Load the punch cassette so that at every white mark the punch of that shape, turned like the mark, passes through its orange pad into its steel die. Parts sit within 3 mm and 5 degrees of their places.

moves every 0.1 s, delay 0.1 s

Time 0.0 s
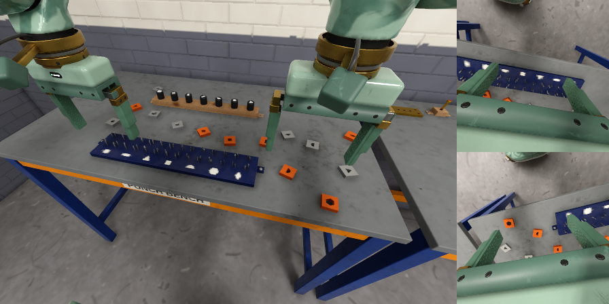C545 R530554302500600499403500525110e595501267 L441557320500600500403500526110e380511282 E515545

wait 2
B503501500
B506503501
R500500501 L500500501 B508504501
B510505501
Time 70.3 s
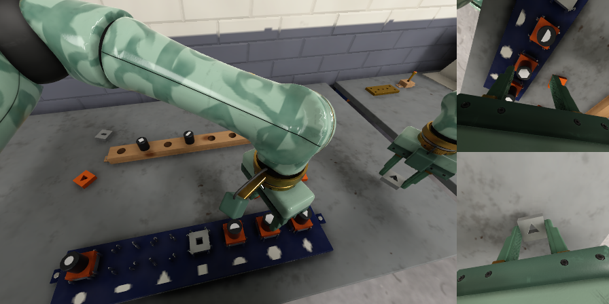C549 R598599313500600500568500426039e635537250 L512587290500600500450500586061e441515302 E500549

R451485483500484500500e494491517 L462496522500491500500
R452486484500484500500 L463498522500492501500
R452487484499483501500 L462499522500492501500
R451488483499483501500 L462499521500491501500
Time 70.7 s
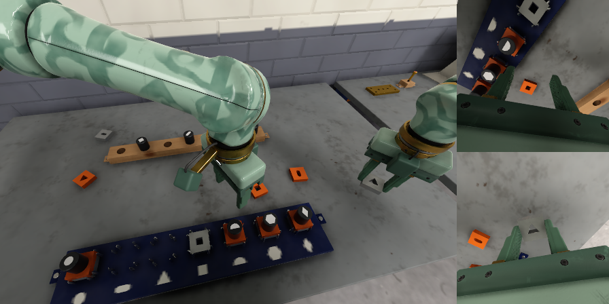C549 R580594307501600501582500442039e633534255 L498586298500600500440500580061e428514301 E500549

R450489483500484501500 L462500521500491500500
R451490484500484501500 L463500521500491500500
R451491484500483500500 L463502521500491501500
R450491483500483500500 L462502522500491501500
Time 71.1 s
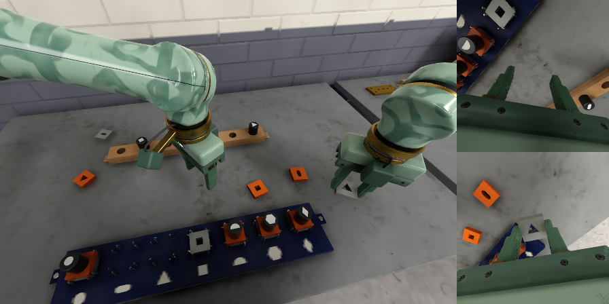C549 R560589300500600501593500464039e626531269 L482586307501600500430501572061e412516297 E500549

R450491483499484501500e465489538 L462503522500491500500
R450492483499484501500 L462503521501491500500
R449494483500483501500 L463504521501492501500
R450495483500483501500 L463506521500492501500
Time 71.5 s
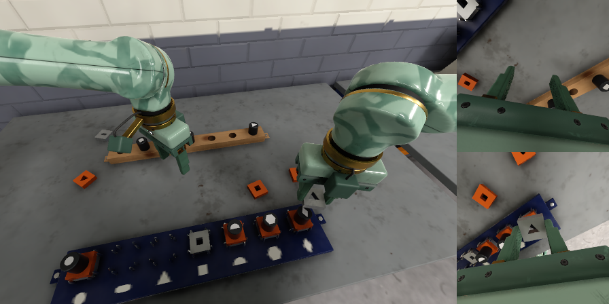C549 R536586291501600500600499491039e606526289 L464588318500600500420500560061e397519291 E500549

R452497484499484501500 L465507520500492500500
R456499485499486501500 L468507518501492500500
R464502488500488501500 L475508514501494500500
R474506491500491501500 L483509510500496501500
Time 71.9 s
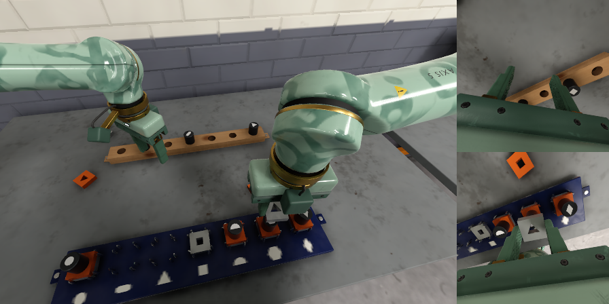C549 R519585285501600500599499511039e591525298 L451591326500600500415500552061e391522287 E500549

R484506495500495501500 L490508505500497501500
R493503498
hold
hold
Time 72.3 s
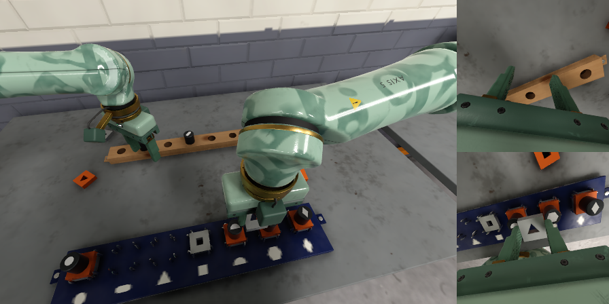C549 R511587283500600500598500520039e582526301 L445594328500600500412500548061e389525286 E500549

R501499499
hold
B500501500
B499506500
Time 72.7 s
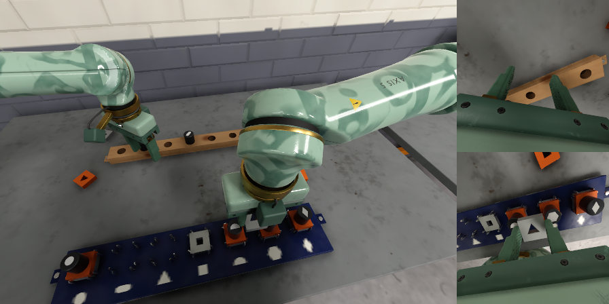C549 R511587283500600500598500520039e582526301 L445594328500600500412500548061e389525286 E500549

B497514500
B495524500
B493534501
B492540501
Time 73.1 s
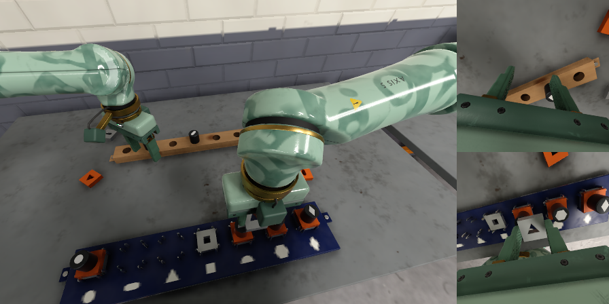C549 R511587283499600500598501520039e581526301 L445594328499600500412499548061e388525286 E500549

B491545501
B490547501
B490547500
B491545500
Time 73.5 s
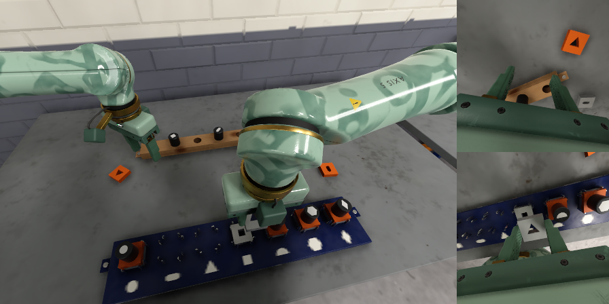C549 R511587283500600500598500520039e582526301 L445594328500600500412500548061e389525286 E500549

B493539501
B494532501
B495523501
B497513500
